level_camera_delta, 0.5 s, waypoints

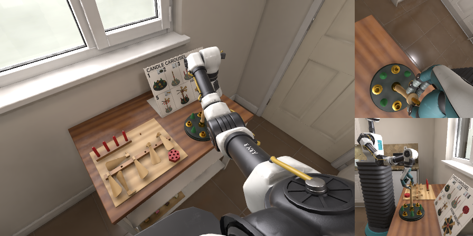R 136 562 612, -36 89 29, 69 46 -55, 14, tips 10 33 123, 25 61 125, 5 62 124, -10 43 56, -22 42 51. Base. Head -28 49. Camera 1560, 0 75 66, 100 0 0

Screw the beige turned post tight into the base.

R499500500500523501486t511522492i496486495m500489496r500500500l500500500 B500501500
